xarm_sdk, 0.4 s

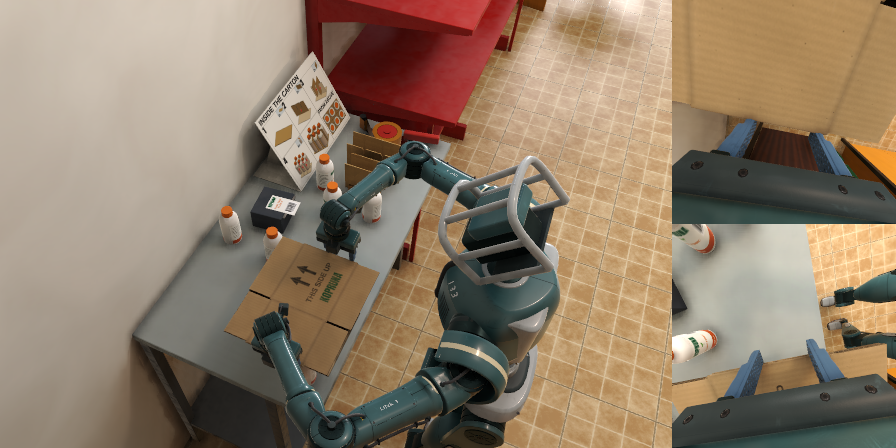R 458 -94 1057, 0 -15 -99, -100 4 0, 61. L 470 258 1037, 0 -11 -99, -100 4 0, 71. Base. Camera 65 829 2432, 25 -58 -78, -92 -39 -1
right.set_servo_cartesian([457.5, -94.3, 1057.3, -179.9, -8.9, -92.2])
right.set_gripper_position(470)
left.set_servo_cartesian([470.2, 257.8, 1037.2, 180.0, -6.1, -92.1])
left.set_gripper_position(552)
base.move(0.0, 0.0, 0.0)

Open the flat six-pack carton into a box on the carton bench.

right.set_servo_cartesian([456.4, -86.8, 1058.5, -179.7, -7.6, -91.7])
right.set_gripper_position(469)
left.set_servo_cartesian([470.4, 249.9, 1039.0, 180.2, -7.3, -92.1])
left.set_gripper_position(551)
base.move(-12.7, -5.3, 0.0)
